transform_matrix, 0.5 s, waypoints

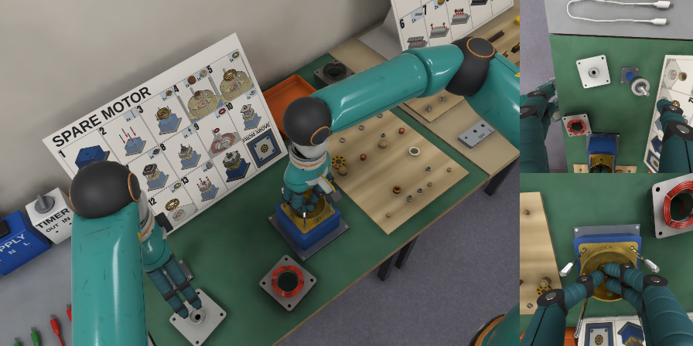R 522 -50 88, 0 0 -100, 24 97 0, 0, tips 0 -12 144, 12 5 144, -12 6 144. L 597 223 172, 0 0 -100, 97 -26 -1, 126, tips 0 75 146, 12 -74 147, -12 -74 146. Base. Camera 277 262 778, 44 -36 -82, -75 -65 -11
right matrix: -0.972 0.236 0.001 0.522 0.236 0.972 -0.001 -0.050 -0.001 0.000 -1.000 0.088; gripper: 0.000; thumb: 0.000 -0.012 0.144; index: 0.012 0.005 0.144; middle: -0.012 0.006 0.144
left matrix: 0.256 0.967 -0.005 0.597 0.967 -0.256 0.004 0.223 0.002 -0.006 -1.000 0.172; gripper: 0.126; thumb: 0.000 0.075 0.146; index: 0.012 -0.074 0.147; middle: -0.012 -0.074 0.146
base: 0.000 0.000 0.000

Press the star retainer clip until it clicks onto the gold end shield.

right matrix: -0.972 0.236 -0.001 0.522 0.236 0.972 0.000 -0.049 0.001 -0.001 -1.000 0.113; gripper: 0.028; thumb: 0.000 -0.025 0.146; index: 0.012 0.023 0.147; middle: -0.012 0.023 0.147
left matrix: 0.256 0.967 -0.005 0.597 0.967 -0.256 0.003 0.223 0.002 -0.006 -1.000 0.172; middle: -0.012 -0.074 0.147
